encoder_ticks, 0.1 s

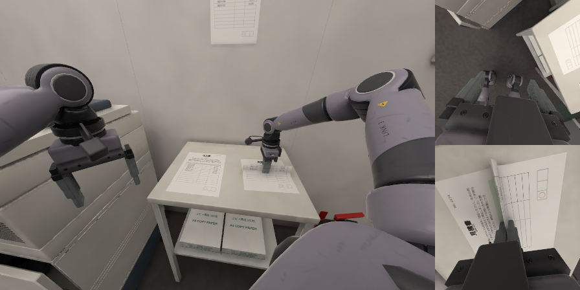R joints -40 124 4 82 -53 58 -55, 420 -538 752, -1 -1 -100, -75 66 0, 6. L joints 93 -1 -64 67 83 -115 67, 466 -5 922, 0 0 -100, 0 -100 0, 94. Torso joints 205. Camera 131 -54 1157, 71 -53 -47, -60 -80 0
1596,3464,2089,2976,1447,2713,1428,6,3109,2037,1320,2813,2988,737,2814,94,205

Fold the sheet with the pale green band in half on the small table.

1606,3465,2086,2977,1447,2720,1428,6,3109,2038,1320,2814,2988,738,2814,94,205
